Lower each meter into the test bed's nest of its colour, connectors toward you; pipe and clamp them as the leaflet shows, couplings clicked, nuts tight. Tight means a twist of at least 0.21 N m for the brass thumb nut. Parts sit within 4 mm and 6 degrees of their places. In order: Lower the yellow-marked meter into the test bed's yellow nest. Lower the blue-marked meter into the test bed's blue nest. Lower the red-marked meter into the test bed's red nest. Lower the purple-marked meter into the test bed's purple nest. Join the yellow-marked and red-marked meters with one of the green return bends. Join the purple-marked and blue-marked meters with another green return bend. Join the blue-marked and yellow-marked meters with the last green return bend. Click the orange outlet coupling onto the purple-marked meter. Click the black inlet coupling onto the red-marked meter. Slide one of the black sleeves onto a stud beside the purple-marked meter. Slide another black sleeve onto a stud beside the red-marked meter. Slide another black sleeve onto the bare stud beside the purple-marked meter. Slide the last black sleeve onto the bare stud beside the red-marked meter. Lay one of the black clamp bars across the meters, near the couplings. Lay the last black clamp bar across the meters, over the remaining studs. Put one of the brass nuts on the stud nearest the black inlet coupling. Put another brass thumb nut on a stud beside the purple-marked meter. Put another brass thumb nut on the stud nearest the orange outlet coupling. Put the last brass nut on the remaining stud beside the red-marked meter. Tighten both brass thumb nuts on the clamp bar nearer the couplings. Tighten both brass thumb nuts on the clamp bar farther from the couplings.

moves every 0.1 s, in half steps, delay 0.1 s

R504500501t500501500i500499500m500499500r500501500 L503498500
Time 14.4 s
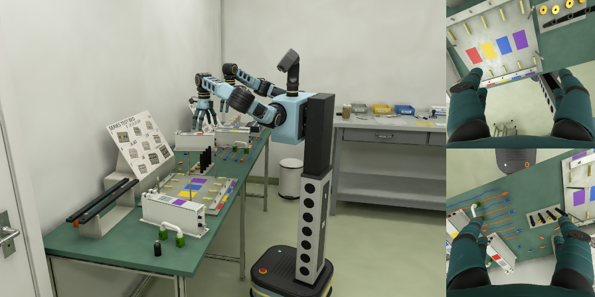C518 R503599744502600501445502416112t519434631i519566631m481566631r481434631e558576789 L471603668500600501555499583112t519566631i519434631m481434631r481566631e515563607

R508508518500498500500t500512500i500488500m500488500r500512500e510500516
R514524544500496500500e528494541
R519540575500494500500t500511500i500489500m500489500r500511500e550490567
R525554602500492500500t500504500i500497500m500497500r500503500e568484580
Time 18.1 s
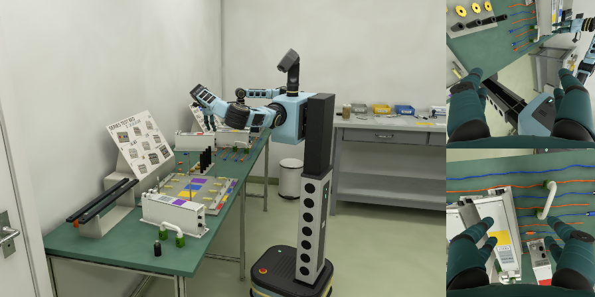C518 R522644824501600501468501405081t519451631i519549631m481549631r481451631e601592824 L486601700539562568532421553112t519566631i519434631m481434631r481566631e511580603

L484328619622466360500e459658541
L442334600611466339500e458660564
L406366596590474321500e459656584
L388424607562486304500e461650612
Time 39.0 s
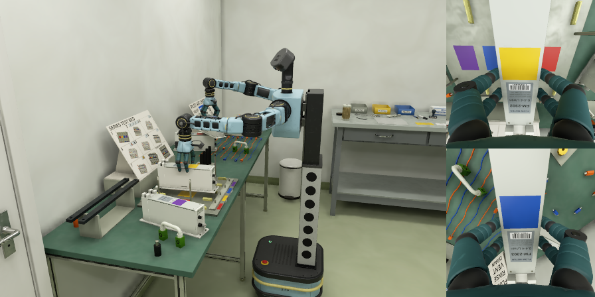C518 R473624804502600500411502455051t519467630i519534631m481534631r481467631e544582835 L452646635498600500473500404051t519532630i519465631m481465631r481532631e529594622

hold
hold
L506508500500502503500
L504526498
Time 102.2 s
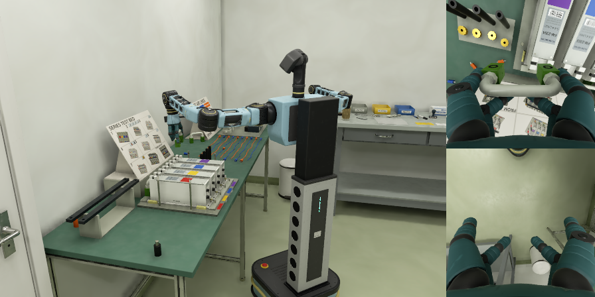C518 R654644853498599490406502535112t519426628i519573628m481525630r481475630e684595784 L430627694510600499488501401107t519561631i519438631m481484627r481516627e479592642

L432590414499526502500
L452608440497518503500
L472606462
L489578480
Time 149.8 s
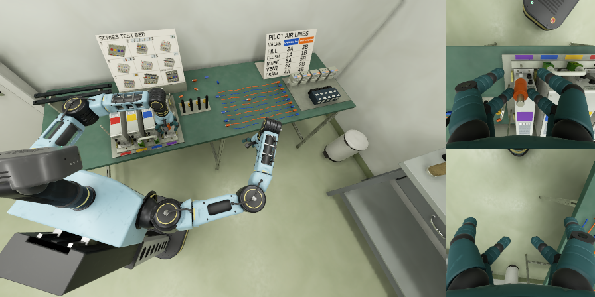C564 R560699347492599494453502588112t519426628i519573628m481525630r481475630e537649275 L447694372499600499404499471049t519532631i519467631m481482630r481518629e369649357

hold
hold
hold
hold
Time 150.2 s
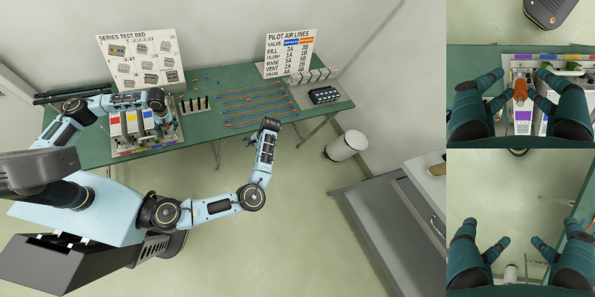C564 R560698347492599494453502588112t519426628i519573628m481525630r481475630e536649275 L446694372499600499404499471049t519532631i519467631m481482630r481518629e370649357

hold
hold
hold
L497526497
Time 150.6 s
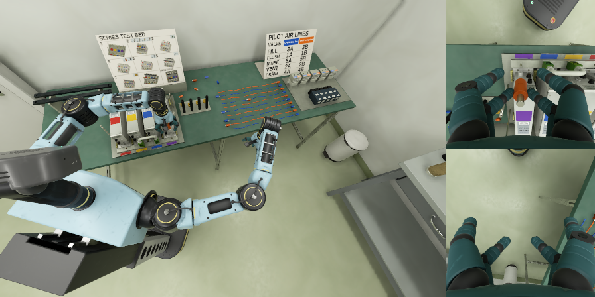C564 R560699347492599494453502588112t519426628i519573628m481525630r481475630e536650275 L447694372499600499404499471049t519532631i519467631m481482630r481518629e370649357

L496556495
L496584495
L496596495
L497594497
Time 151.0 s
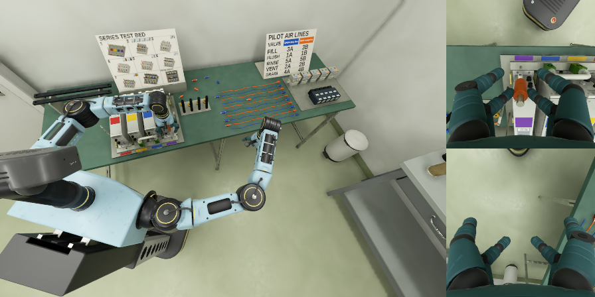C564 R560699347492599494453502588112t519426628i519573628m481525630r481475630e536650275 L447702372499600499404499471049t519532631i519467631m481482630r481518629e369654357

L497584497
L497558497
L497532497
hold
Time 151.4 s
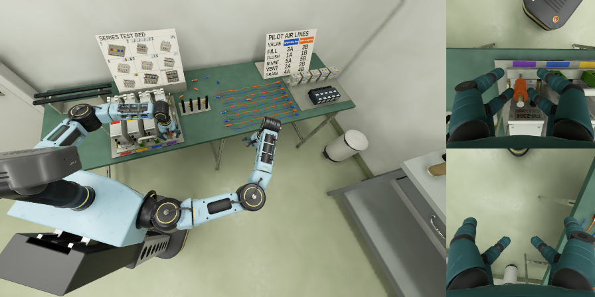C564 R560699347492599494453502588112t519426628i519573628m481525630r481475630e536650275 L447714371499600499404499471049t519532631i519467631m481482630r481518629e369659356

hold
hold
hold
L499512498
L499526498
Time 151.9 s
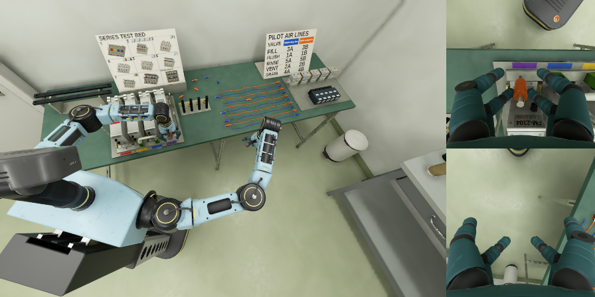C564 R560699347492599494453502588112t519426628i519573628m481525630r481475630e536650275 L446716371499600499404499471049t519532631i519467631m481482630r481518629e369660356

L499536498
L498538499
L498536499
L498532499e505510496
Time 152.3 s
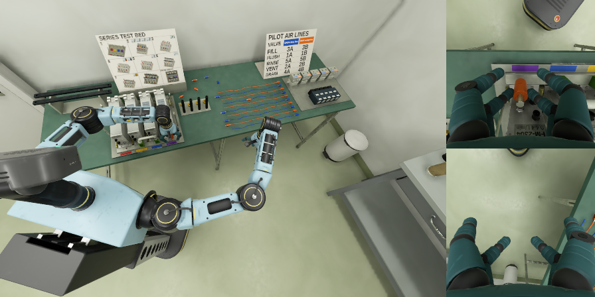C564 R560699347492599494453502588112t519426628i519573628m481525630r481475630e536650275 L447721371499600499404499471049t519532631i519467631m481483630r481518629e370663355

L497526497e506504498
hold
hold
hold
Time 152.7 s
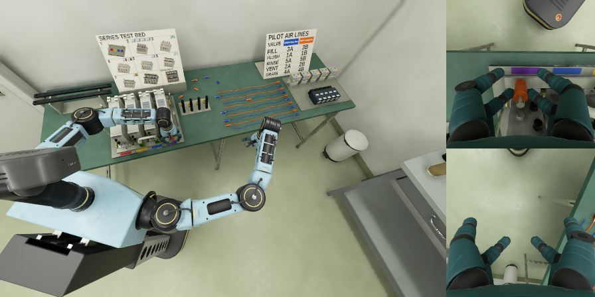C564 R560698347492599494453502588112t519426628i519573628m481525630r481475630e536650276 L447724371499600500404499471049t519532631i519467631m481483629r481518629e370663355

hold
hold
L498498499
L498492499
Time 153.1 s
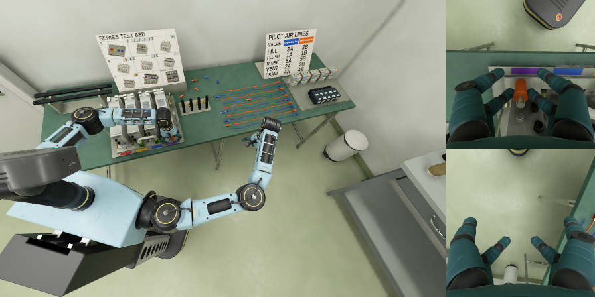C564 R560698347492599494453502588112t519426628i519573628m481525630r481475630e536650276 L447724371499600500404499471049t519532631i519467631m481483629r481518629e370663355

L498492499
L498492499
hold
hold
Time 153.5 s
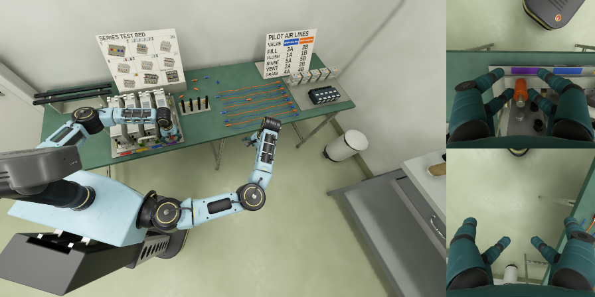C564 R560699347492599494453502588112t519426628i519573628m481525630r481475630e536650275 L447723371499600499404499471049t519532631i519467631m481483629r481518629e370663355

hold
Lm500508497r500492497
L498488499m500500499r500500499
L497460497t500502500i500498500m500498500r500502500
L493428498500498500500t500501500i500499500m500498500r500502500
L478396496500494500500t500499500i500501500
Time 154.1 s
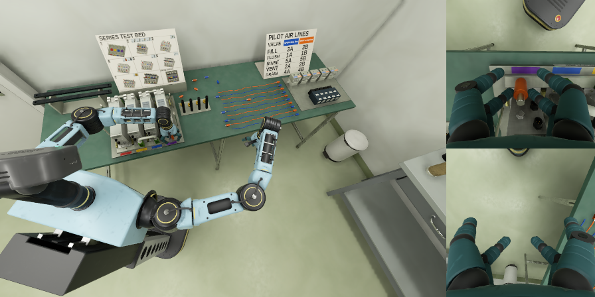C564 R560698347492599494453502588112t519426628i519573628m481525630r481475630e536650275 L447720371499600499404499471050t519533631i519467631m481481629r481520629e369661356

L459380495500490500500m500490501r500509501
L433378490500484500500t500499500m500489501r500510501
L409388487500478500500m500490501r500510502
L385408484499470502500m500494501e398464507
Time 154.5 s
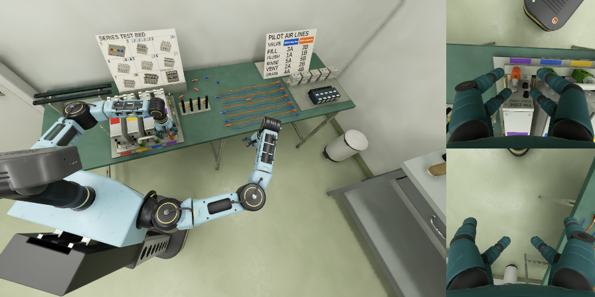C564 R560699347492599494453502588112t519426628i519573628m481525630r481475630e536650275 L442705371500600499406500466048t519532631i519467631m481475630r481525630e364655358

L370430484499466502500m500496501e387472500
L359452481499462502500e374484489
L352468479499462502500r500501500e369490478
L348482478499460502500r500501500
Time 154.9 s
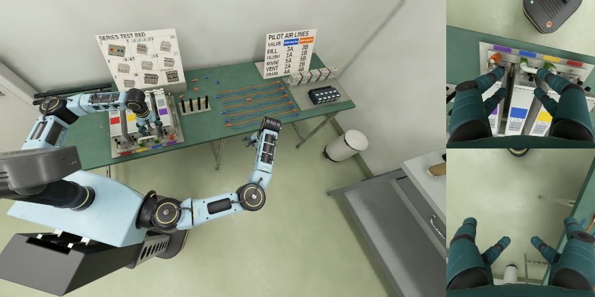C564 R560699347492599494453502588112t519426628i519573628m481525630r481475630e536649276 L422692369501600500414500449048t519532631i519468631m481468631r481531631e341651357

L346492478499460502500
L346498478497458503500
L346502478497458503500
L346502478497460503500
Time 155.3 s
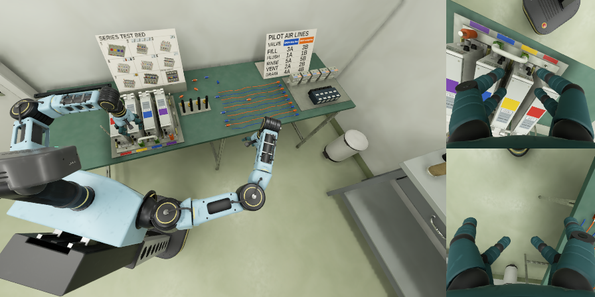C564 R560699347492599494453502588112t519426628i519573628m481525630r481475630e536649276 L401690366501600500425501434048t519532631i519468631m481468631r481532631e325651351

L346502478499460502500
L346500478499460502500
L346502478498458501500
L345502476498458501500
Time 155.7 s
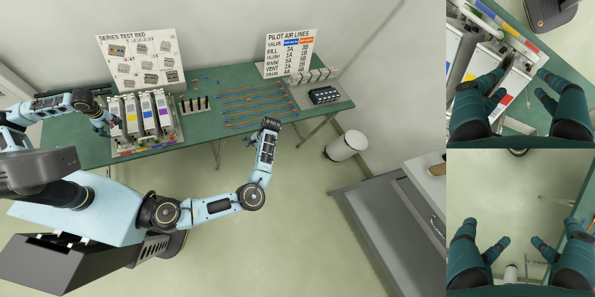C564 R560698347492599494453502588112t519426628i519573628m481525630r481475630e536650276 L375690364501600500443500418048t519532631i519468631m481468631r481532631e300650332

L345502476498460501500
L345500476499460502500
L345498476499460502500
L348498478499460502500e467484364
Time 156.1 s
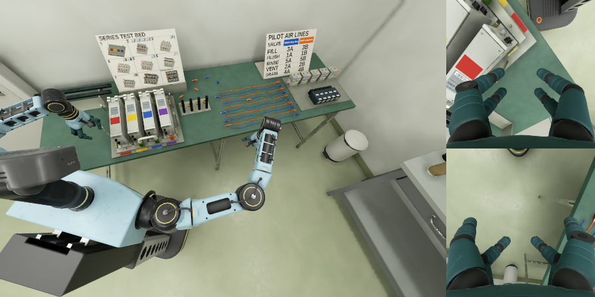C564 R560698347492599494453502588112t519426628i519573628m481525630r481475630e536650276 L351690361501600500462500408048t519532631i519468631m481468631r481532631e289646309

L348498478499458502500e480488373
L348498478499458502500e489494382
L348500478499458502500
L348500478499460502500
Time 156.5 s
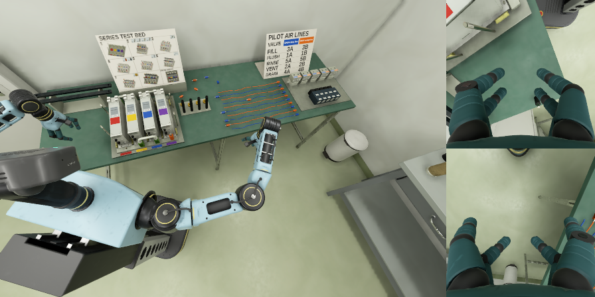C564 R560698347492599494453502588112t519426628i519573628m481525630r481475630e536649276 L328690358501600500483500402048t519532631i519468631m481468631r481532631e287644289

L348502478498460501500
L348508478499460502500
L347516476501460502500
L352532477501460502500e508500456
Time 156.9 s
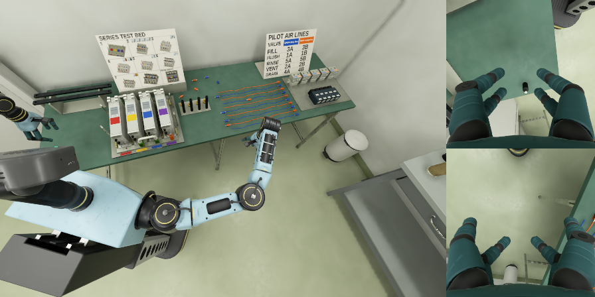C564 R560698347492599494453502588112t519426628i519573628m481525630r481475630e536649276 L307690356501600499501499400048t519532631i519468631m481468631r481532631e287643280

L360550476501462502500
L377576480499468502500
L397598484499474502500
L428608488501482502500
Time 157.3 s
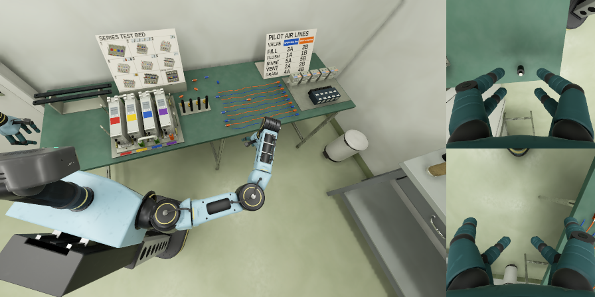C564 R560698347492599494453502588112t519426628i519573628m481525630r481475630e536650276 L285697353502600499521499402048t519532631i519468631m481468631r481532631e288643275

L455602490501488504500
L477574492
hold
hold
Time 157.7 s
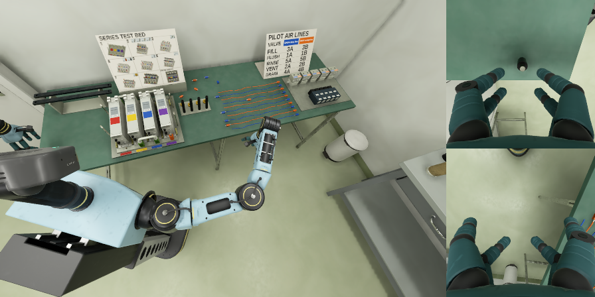C564 R560698347492599494453502588112t519426628i519573628m481525630r481475630e536650276 L276713352501600499529499404048t519532631i519468631m481468631r481532631e288643276

hold
hold
hold
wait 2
L501500498
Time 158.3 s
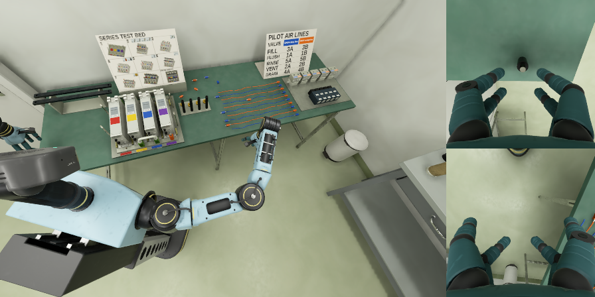C564 R560698347492599494453502588112t519426628i519573628m481525630r481475630e536650276 L276714352500600499529499404048t519532631i519468631m481468631r481532631e288643276

L502500499
hold
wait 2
L518514499
L534530503e498510507
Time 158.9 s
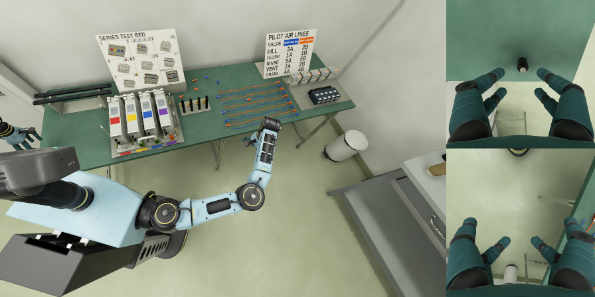C564 R560698347492599494453502588112t519426628i519573628m481525630r481475630e536650276 L276715352500600499529499404048t519532631i519468631m481468631r481532631e288643276

L543548504
L541558505
L528562502
L516560499
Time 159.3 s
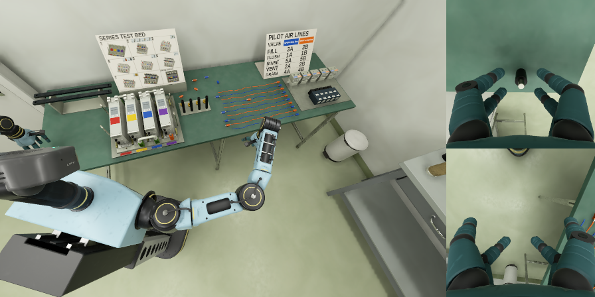C564 R560698347492599494453502588112t519426628i519573628m481525630r481475630e536649276 L282723353500600499529499404048t519532631i519468631m481468631r481532631e287645279

L506544498
hold
hold
hold
